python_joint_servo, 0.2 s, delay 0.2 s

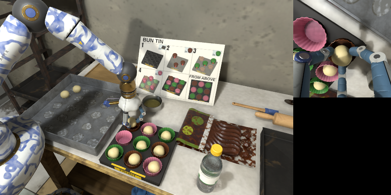R joints 16 47 -32 98 34 44 -69, 439 -304 59, 0 0 -100, 100 8 0, 36, tips 0 -27 147, 22 12 147, -22 13 146. Torso joints 557. Base. Camera -77 -647 706, 68 35 -64, 44 -90 -3
arm.servo_j([0.277, 0.827, -0.552, 1.719, 0.592, 0.770, -1.204])
arm.gripper.move(0.036)
arm.move_thumb(0.000, -0.027, 0.147)
arm.move_index(0.022, 0.012, 0.147)
arm.move_middle(-0.022, 0.013, 0.146)
torso.move(0.557)
base.move(0.000, 0.000, 0.000)

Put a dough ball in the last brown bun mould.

arm.servo_j([0.279, 0.830, -0.547, 1.724, 0.597, 0.756, -1.206])
arm.gripper.move(0.033)
arm.move_thumb(0.000, -0.027, 0.146)
arm.move_index(0.020, 0.012, 0.146)
arm.move_middle(-0.020, 0.012, 0.146)
